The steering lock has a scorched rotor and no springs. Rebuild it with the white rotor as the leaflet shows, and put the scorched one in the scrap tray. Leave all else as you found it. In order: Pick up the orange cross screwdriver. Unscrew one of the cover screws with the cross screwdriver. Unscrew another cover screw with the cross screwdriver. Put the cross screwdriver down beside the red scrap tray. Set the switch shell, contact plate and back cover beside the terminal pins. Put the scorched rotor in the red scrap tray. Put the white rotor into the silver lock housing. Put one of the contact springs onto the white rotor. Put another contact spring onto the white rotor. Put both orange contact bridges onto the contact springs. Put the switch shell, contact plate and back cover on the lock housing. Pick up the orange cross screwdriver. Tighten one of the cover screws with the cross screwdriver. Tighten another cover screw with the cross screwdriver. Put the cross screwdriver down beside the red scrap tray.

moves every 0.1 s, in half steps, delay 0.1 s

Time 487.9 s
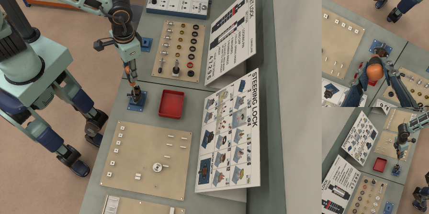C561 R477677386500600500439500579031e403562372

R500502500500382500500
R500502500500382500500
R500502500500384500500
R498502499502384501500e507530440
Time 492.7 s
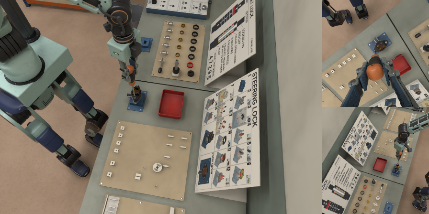C561 R477677385500600499542500591031e403561379

R500502500500382500500
R500502500500382500500
R500502500500384500500e503510463
R500502500500384500500
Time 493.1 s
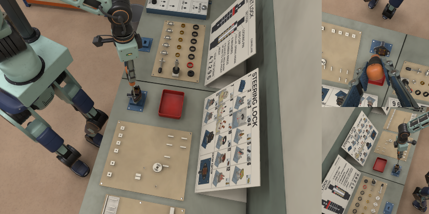C561 R477677386500600499458501591031e403562373

R500502500500384500500
R500502500500384500500
R500502500500382500500
R500502500500384500500e506528441
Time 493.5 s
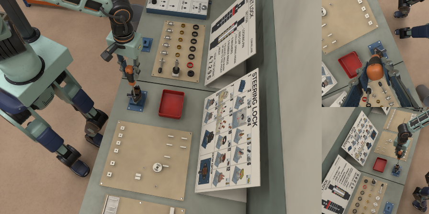C561 R477677386500600499404500527031e403565365

R500502500500382500500
R500502497502382501500
R500502497502382501500
R498502499500384500500
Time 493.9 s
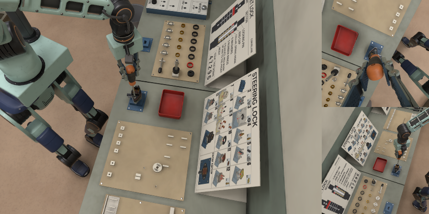C561 R477677386500600499418500443031e405571352

R500500500500392500500
R501494498500430500500
R500488497
R500490500500496500500
